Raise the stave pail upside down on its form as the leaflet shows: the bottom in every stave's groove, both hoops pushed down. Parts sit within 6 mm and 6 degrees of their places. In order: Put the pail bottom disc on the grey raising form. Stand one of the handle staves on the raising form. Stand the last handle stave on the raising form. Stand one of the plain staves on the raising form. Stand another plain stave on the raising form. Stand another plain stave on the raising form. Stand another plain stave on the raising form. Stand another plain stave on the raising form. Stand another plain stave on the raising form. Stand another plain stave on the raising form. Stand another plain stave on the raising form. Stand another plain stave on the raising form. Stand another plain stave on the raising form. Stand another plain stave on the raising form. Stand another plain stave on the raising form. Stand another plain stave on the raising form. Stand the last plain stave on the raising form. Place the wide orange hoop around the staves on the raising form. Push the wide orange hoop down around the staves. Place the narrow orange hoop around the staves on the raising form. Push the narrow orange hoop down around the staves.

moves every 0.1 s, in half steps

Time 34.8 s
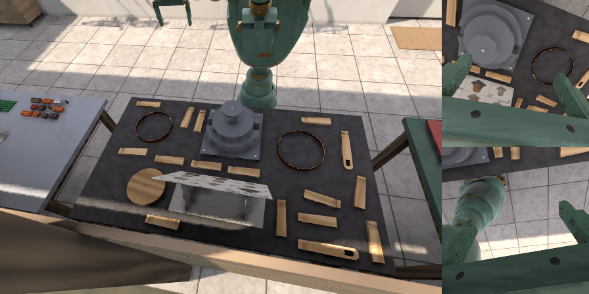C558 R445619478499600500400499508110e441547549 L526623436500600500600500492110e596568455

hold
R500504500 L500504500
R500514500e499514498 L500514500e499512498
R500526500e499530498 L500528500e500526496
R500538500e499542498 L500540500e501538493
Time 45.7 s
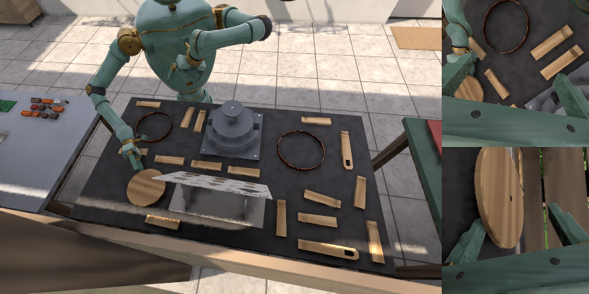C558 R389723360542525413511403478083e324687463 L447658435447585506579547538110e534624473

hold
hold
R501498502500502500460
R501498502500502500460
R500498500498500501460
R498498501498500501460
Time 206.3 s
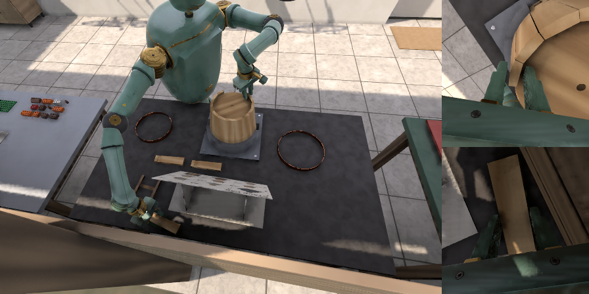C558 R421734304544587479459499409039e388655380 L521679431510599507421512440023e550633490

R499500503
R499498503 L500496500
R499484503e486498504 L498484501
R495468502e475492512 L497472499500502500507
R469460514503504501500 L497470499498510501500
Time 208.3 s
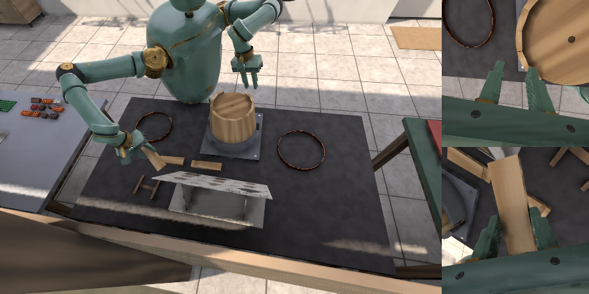C558 R416687365532593516417536457038e353623413 L523656421522596481416529546030e546615493

R590460562521516497500 L502472495499540487500
R595464556520516495500 L503470497499540487500
R597466550520516495500 L503470497499540487500
R599466545519514494500e526520455 L502468499500540485500
R602470541517514494500 L502468504499540483500
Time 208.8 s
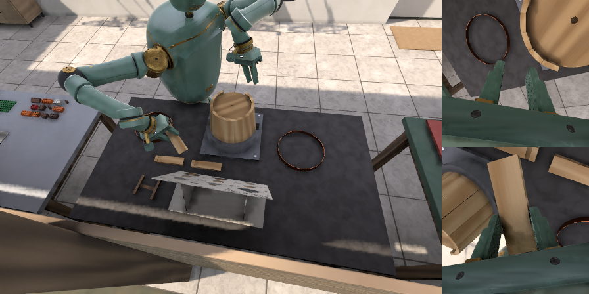C558 R442678378538589525413544476038e359623405 L524648420526592471443539573030e546609496

R603472539517514494500 L502468504499538483500
R607472537515514493500 L502470505502538484500
R606472535515514493500 L501470506502538484500
R607472533515512493500 L500470509500538480500
R607474528514512492500e607630432 L501472508500538480500
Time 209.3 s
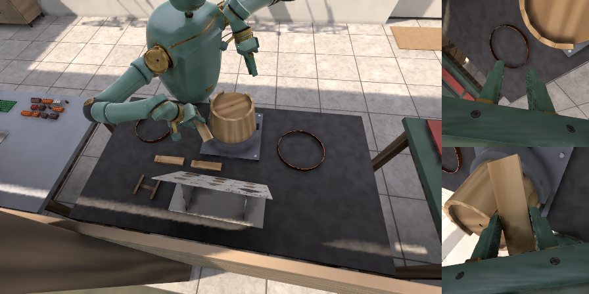C558 R470671387546583532414550494038e375644386 L524640421529587461481545587030e547603502

R606474526514514492500 L501474508502536479500
R608472530515514493500 L502474510501536478500
R608472530512514492500 L502476510501536478500e508494518
R607472528512514492500 L501482508503536479500e510498517
R606474526514516492500 L504486505503536477500e506492517
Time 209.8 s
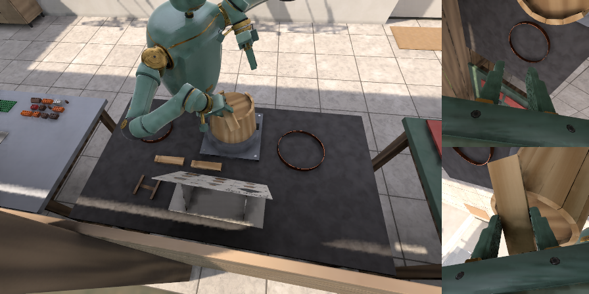C558 R500664394555576536417555511038e405660376 L525634423532582452521543588030e548600507

R607472528515516489500 L503488503502534475500
R604470530514516487500 L503494503502532475500
R603468533514516487500 L504498498502530475500
R600466536515516489500 L505502496502526479500
R590466538513516490500e579504515 L506504493502520484500
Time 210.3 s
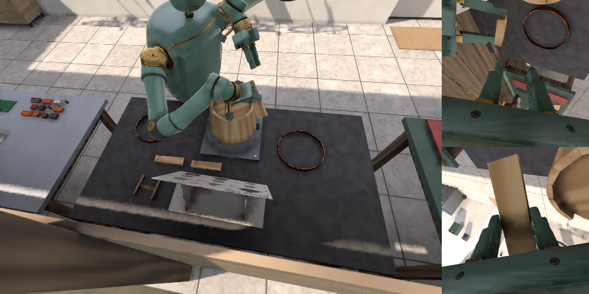C558 R528656403566566536425559530038e431662377 L526633423535575444553534578030e549599511

R563472533507510492500 L505504496501514488500
R537480523 L501504497501510493500
R516490510501502497500
hold
hold
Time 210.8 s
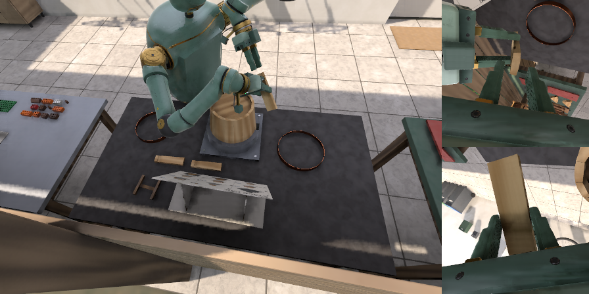C558 R535652407569563535428560534038e440661379 L526634422535574443559530575030e550599511

hold
L504508494496496502500
L509518487493492503500
L510520484495494502500
L509518485496496502500
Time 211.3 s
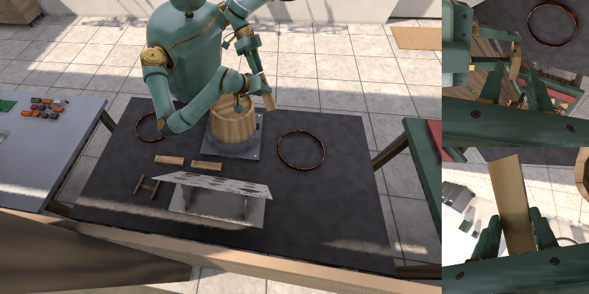C558 R535652407569563535428560534038e440661379 L528638419536573442555534576030e551601510

R499498503 L506512489
L504508494
hold
hold
L498498501499500498470
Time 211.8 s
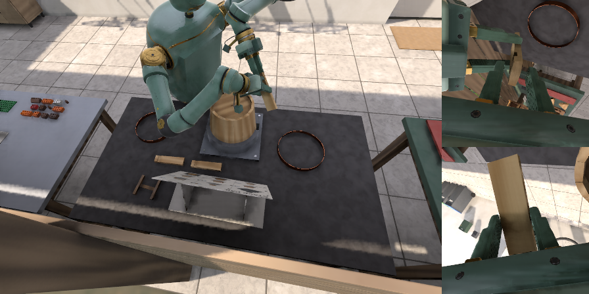C558 R535652407569563535428560534038e440661379 L529640418536572441555535576030e551603509

hold
hold
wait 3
R498498501500500500517
hold
hold
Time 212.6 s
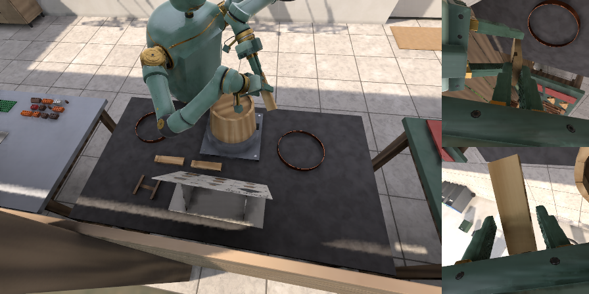C558 R535652407569563535428560534055e440661379 L529640418536572441555534576011e551603509

hold
R492494497
R481484491
R472478486494496501500 L499502503
R467482484481490502500 L498506505501502502500
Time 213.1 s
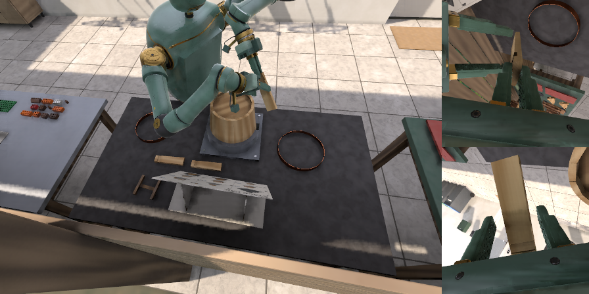C558 R530649405568564534427561530055e437659377 L529640418536572441555534576011e551603509

R457492482469482505500 L500510509505502502500
R441500476460478505500 L501514513511502504500
R424508468457474506500 L504516518517500508500
R414522465456468509500e445490490 L507516525525500511500
R413536463461466511500e440500494 L510520533528500514500
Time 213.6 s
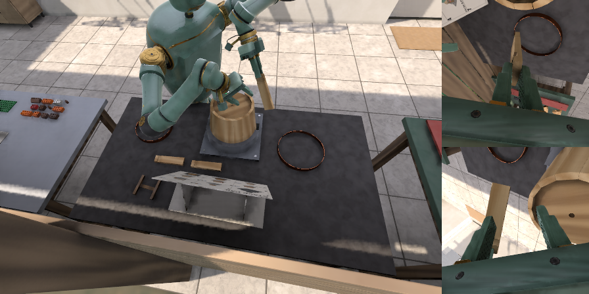C558 R512651397558578523422561488055e426653374 L530644423530583453554526580011e552604509

R415548462464468512500e433506497 L510524537531502515500
R416556461466468513500e430510501 L504530542533502514500
R420564464471468513500e432516505 L495538546533500514500
R427570465474470514500e438520508 L485546544530500513500
R434576466476470515500 L478552543528502514500
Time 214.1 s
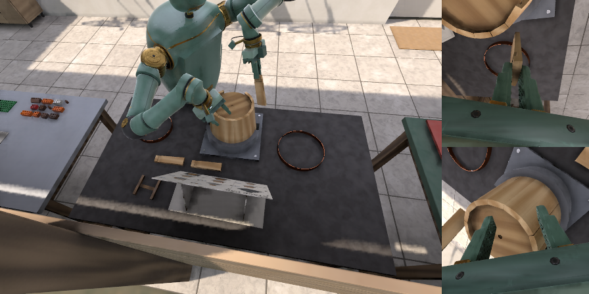C558 R491668387543589513425543450055e408657375 L530655434518596478552509585011e554606510

R439580466478468514500 L473550538525502511500
R444584468481468515500 L473548532521500508500
R449586470481470515500 L472544526519500509500
R455588470482470515500e468528517 L474540521517500508500
R459590472483468516500e477532517 L476536515516500506500
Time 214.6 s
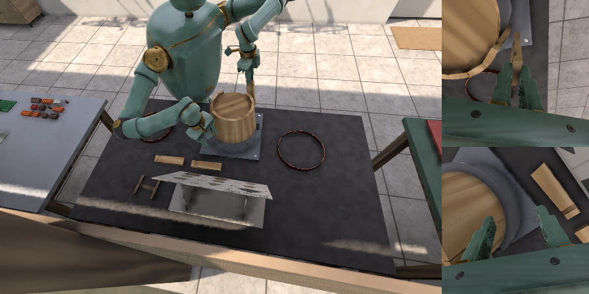C558 R477692378527596507440523424055e395663380 L522668441510599497553498585011e554610506

R462592475485466516500e483532516 L478532510514500507500
R469592475486466517500e491534513 L481528506513502505500
R471594476487464519500e501538513 L482524504511502506500
R477592478488462521500e512542512 L487520499509500505500
R481584482490460522500e520542511 L490514498505500502500
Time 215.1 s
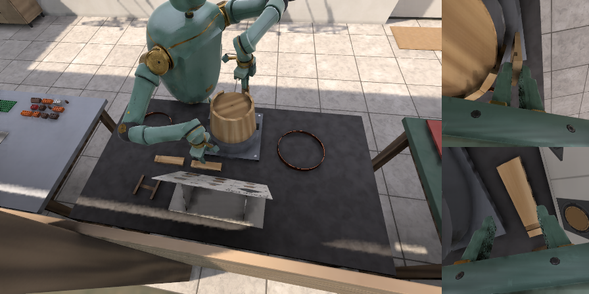C558 R469718372508600502467505406055e394673383 L518675442505600508553491584011e552615500

R486566489493466519500 L493510499
R493542494494478511500 L495506498
R497520499496490506500
R500506500
hold
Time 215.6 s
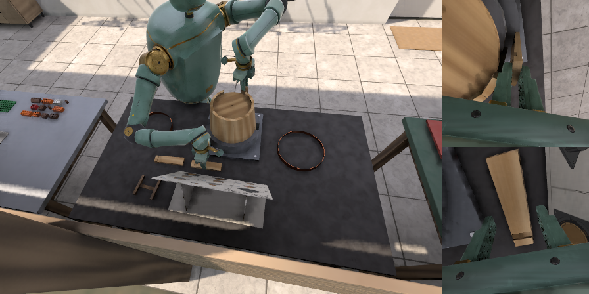C558 R467726370499600500481500402055e397679385 L517676442505600508554491584011e552616499

hold
hold
R499510503 L493504494500496500500
R501522502 L488508488498492501500
R500530500 L488510488
R500532500497500499500 L492506488
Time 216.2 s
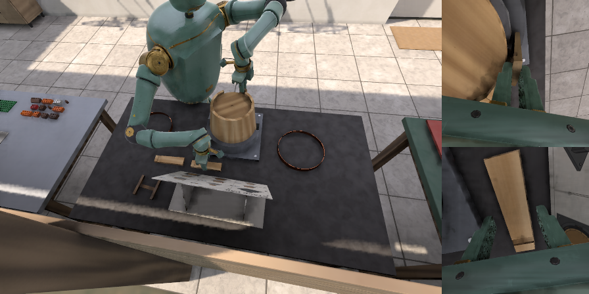C558 R467730371499600500481500402055e397681386 L515678440504600507551491586011e551617497

R501528502 L495504489
R501522502 L495502494502502499500
R500514500 L496502495504502498500
R500508500 L498502496
hold
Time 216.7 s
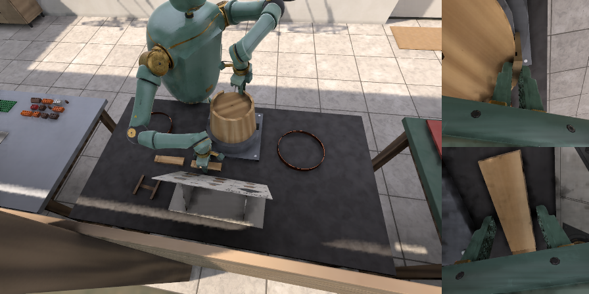C558 R467736371499600499482499402055e397684388 L514678438505599509551489585011e548617494

L500500500500500500500
hold
hold
R498498501500500500474 L500500500499500498515
L500500500500500500512
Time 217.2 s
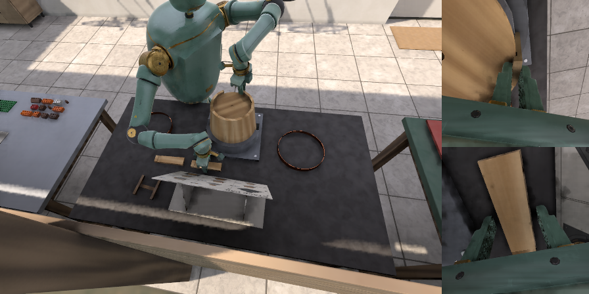C558 R467736371499600499482499402051e397684388 L514678437506599510551489585016e548617494

R500500500
hold
R500496500 L498496501
R498484501 L497484499
R500466500502502499500 L497470499497500499507
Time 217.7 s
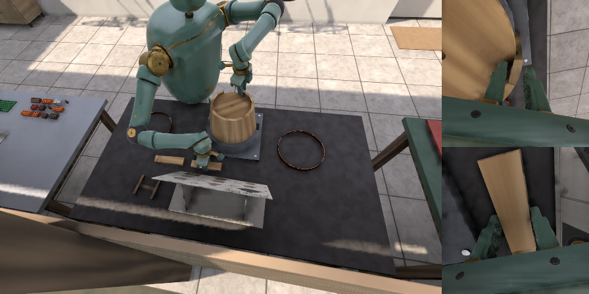C558 R467735371500600499482499402040e397683387 L514677437505599510551489585023e548616494

R508444499507508492500e500478489 L496462495490504498500
R518424496515516484500e499474487 L496460491482510499500
R530412489521522479500 L496450482473516499500
R543404483524528476500 L495438474465520496500
R549402482523530478500 L492428468463518495500e510480526
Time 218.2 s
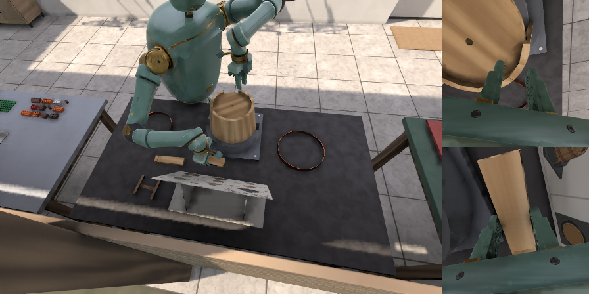C558 R474714368515598512467517407040e398675383 L513664433507599489560504580030e549610499

R547402483522532481500 L491424467465516496500e508484523
R548402485523534483500 L492424462465516496500
R549400487524534485500 L492424458465516496500
R546400490525534487500 L492426458465516496500
R545398493525538487500e533468485 L494426457465514496500
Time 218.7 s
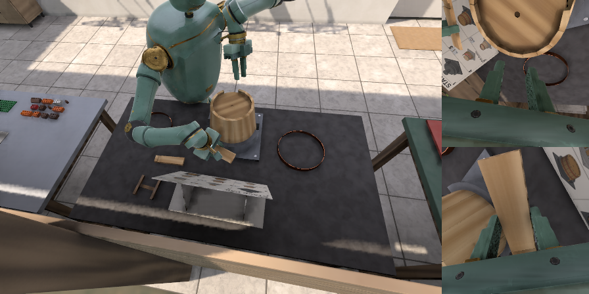C558 R487687364536590525444542428040e407665377 L511644422507590457572526564030e550606503

R544396495525540487500e530472489 L494424452465514496500
R541396499526540486500 L495426450464512494500
R540396502527542483500 L495430445463512495500
R537396505529542482500 L494434443461512496500
R536394508530542480500 L497438440460512494500
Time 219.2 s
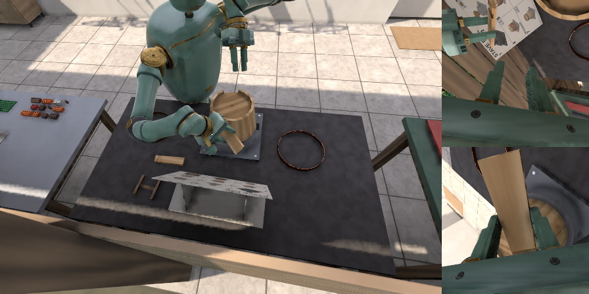C558 R499659363558577528431564467040e413657375 L510624408504570429580540544030e549605503

R535394508530544480500 L501444438457510493500
R532398507532544479500e504486498 L501456438457508493500
R528406505533540476500e506492499 L500470443459506492500
R528412503532538474500 L500482452466506493500
R527418501529536476500 L499492463473504495500
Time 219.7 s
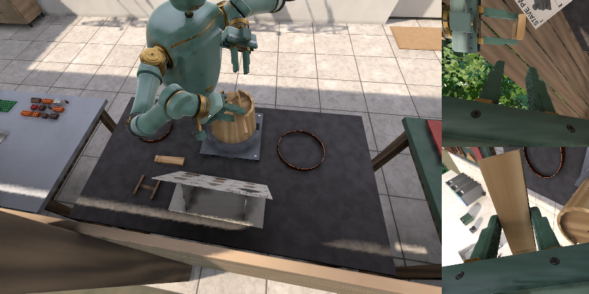C558 R508633364581555521442580516040e414652374 L510614392502541409586546522030e549611499

R520434500519524485500 L501498478481502498500
R513456501 L500500489488502499500
R507478501501502497500 L500500496493500499500
L499500498
hold
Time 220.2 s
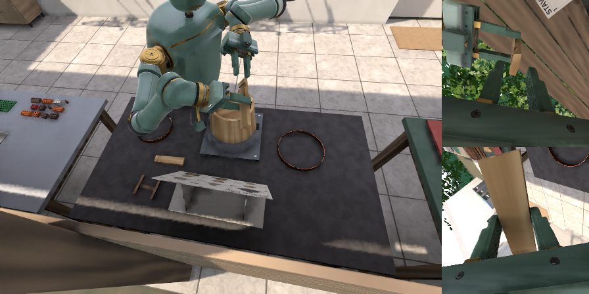C558 R511622364587547516450582529040e417649374 L510614388501531405587547516030e550615497

R498500501500500500500
L500500500
L501502488
L501504478502500499500
L501506473
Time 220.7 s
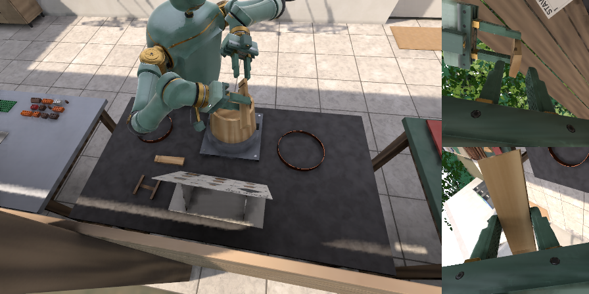C558 R511623364587547516450582529040e417649374 L510614386501532405587547517030e549615495

R498498501 L500506476501502497500
L499506483
L500502491
L498500496
hold
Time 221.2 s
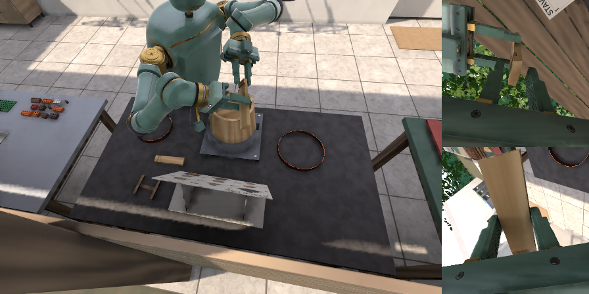C558 R511623364587547516450582529040e417649374 L510616381501532405588545516030e547616493

hold
L501498502500500500470
hold
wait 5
R498498501500500500516
hold
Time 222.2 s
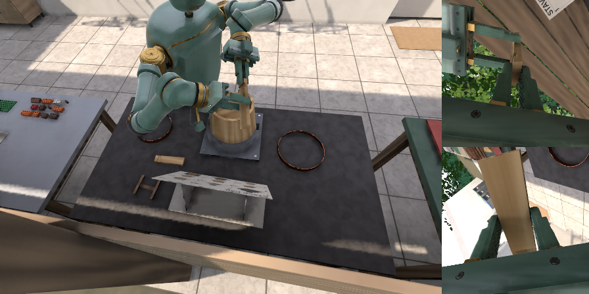C558 R511623364587547516450582529040e417649374 L511616381501532405588545516011e547616493

hold
hold
hold
hold
R498498501
R487492499
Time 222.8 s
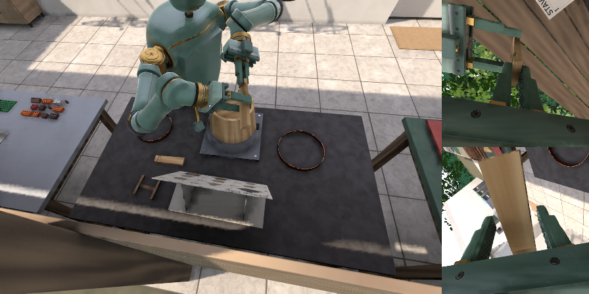C558 R511622364587547516450582529056e417649374 L511616381501532405588545516011e547616493

R471486498498498501500 L499500503
R465492505497488508500 L499504512498498501500
R466508513496476515500 L502512523500496500500e514510511
R467538528493466523500 L514520546511490500500
R459564541490460526500 L527526565522484501500
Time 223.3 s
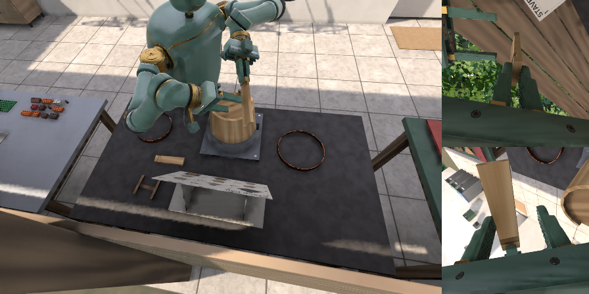C558 R502627368576558530436576514056e414646374 L513619388506537407586545523011e549616496

R453578546489458525500 L533524573529480500500
R448588545489460525500 L537522577531478501500
R448592541488464523500 L539520577529480502500
R447592537487466519500 L538520579530480504500
R443590535488468517500e460526509 L537520582530480504500
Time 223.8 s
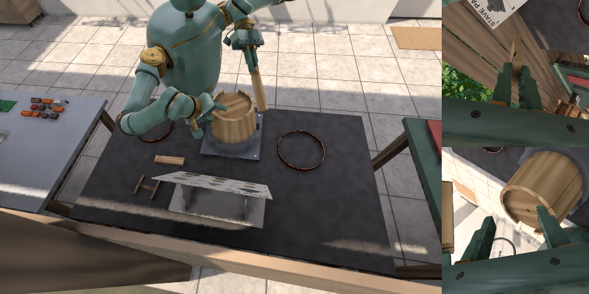C558 R488650379550575543424562482056e405650375 L523625409521560423579537550011e553606508

R440588532488470517500 L533520582529478506500
R440588527487472515500 L528528582530478508500
R438588524487472515500 L524534581532478507500
R435586521486472513500 L516540578533476509500
R431584518483472512500 L506548576532476512500e501494513
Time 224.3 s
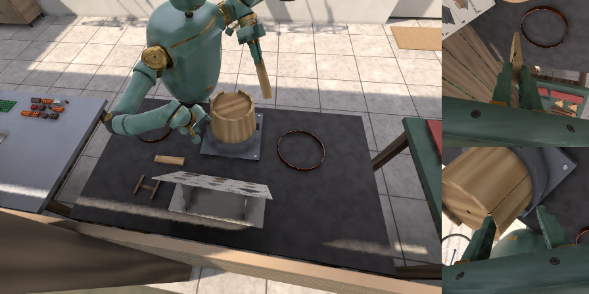C558 R471674385529585543425549455056e392654379 L529634430529580447563526573011e554600517

R430580514485472511500 L493554571532476512500e502500505
R430580510485472511500 L483562565533476514500
R427578504484474509500 L473566552532476516500
R426574501484474507500 L466568542528476518500
R424572497481472506500 L460568533525476517500
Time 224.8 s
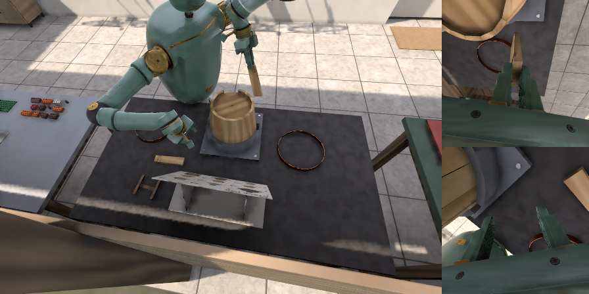C558 R451695387512593535437534430056e376647386 L523652445524594477542511590011e554602515

R421572494481472506500 L454570525525478517500
R421570490480470505500 L450570516524480520500
R422568487479468503500 L450566510522480521500
R423566485477466502500 L455560503520478520500
R424564482474464501500 L462552498519480518500
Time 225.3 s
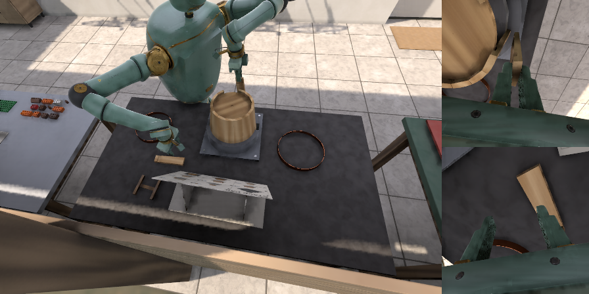C558 R430715383500599517461515409056e367631393 L510670447509600502523496597011e553612502

R434560480473462499500 L469540494516484517500
R449552479472464497500 L477528493510490513500
R470536487479474498500 L488518492503494507500
R487522495488484499500 L495510494
R495510498 L498504496
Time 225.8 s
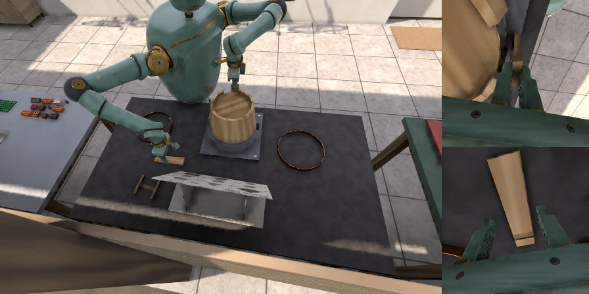C558 R420725379499600499485499401056e365626397 L506676445501600509516491598011e552619496

hold
R500498500500500500500
hold
R500502500 L500500500
R500512500 L498504495
R498522501 L497508488502498499500
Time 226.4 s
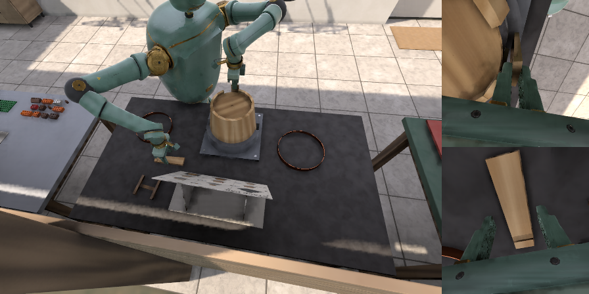C558 R420727379499600499485499401056e365627396 L506677444501600509516491598011e551620496

R498528501498500501500 L498508486500498500500
R500532500 L499508487
R501528502 L500504489500500500500
R500520500 L499502492502502499500
R500514500 L498502495504502498500
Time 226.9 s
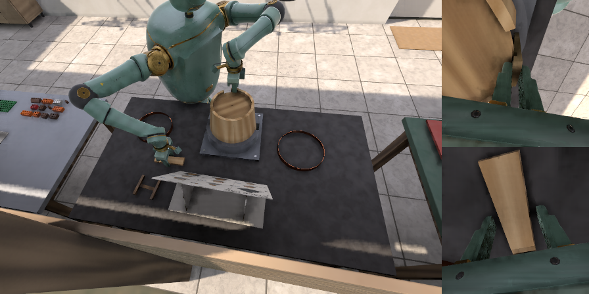C558 R420735379499600499485499401056e367632394 L506678441501599510516490598011e549621493

R498508501 L498502496
R498504501
L500500500500500500500
hold
hold
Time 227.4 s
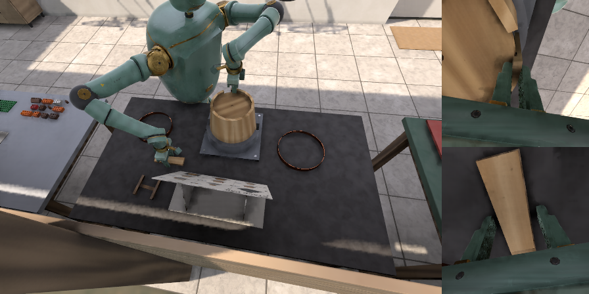C558 R420736379499600499485499401056e367633393 L506679441501599512516488598011e548621492

R500498500500500500473 L500500500500500500514
L500500500500500500512
hold
hold
R501496502 L499496503
R501484502 L500484500
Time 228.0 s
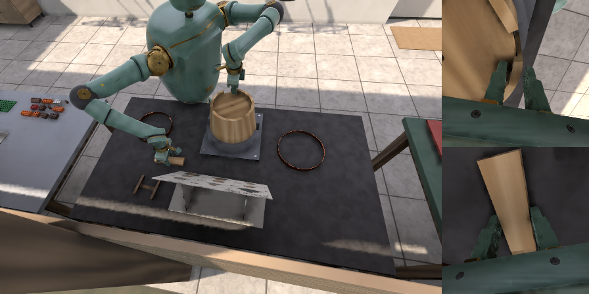C558 R420735379499600499485499401040e367633393 L506679441501599512516488598023e548620492

R501468502501502497500 L499470498500500500507e496488502
R507454501504512494500 L498468496496502502500
R520444500508524488500 L502470495493506503500
R533436500512538483500 L508460490486512508500
R547432501514548478500e488478521 L512448483481516511500
